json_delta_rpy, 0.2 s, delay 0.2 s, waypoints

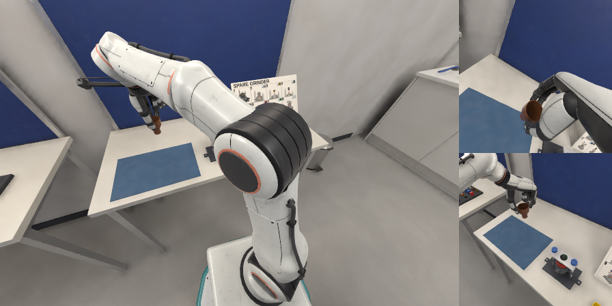R 625 312 230, 1 0 -100, 100 0 1, 50, tips 21 29 176, 34 99 178, 9 100 178, -14 60 80, -31 59 72. Camera 20 138 592, 68 -17 -72, -25 -97 0

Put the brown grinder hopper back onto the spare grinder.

{"arm": {"position": {"x": -6.6, "y": -70.7, "z": 9.8}, "rotation": {"roll": -0.4, "pitch": 0.2, "yaw": -0.1}, "grip": 0.26, "thumb": {"thumb_x": 0.9, "thumb_y": 15.4, "thumb_z": -2.5}, "index": {"index_x": -1.2, "index_y": -8.8, "index_z": -1.9}, "middle": {"middle_x": -0.2, "middle_y": -6.3, "middle_z": -1.9}, "ring": {"ring_x": -0.2, "ring_y": 0.3, "ring_z": -0.2}, "little": {"little_x": 0.5, "little_y": 0.0, "little_z": -0.2}}}
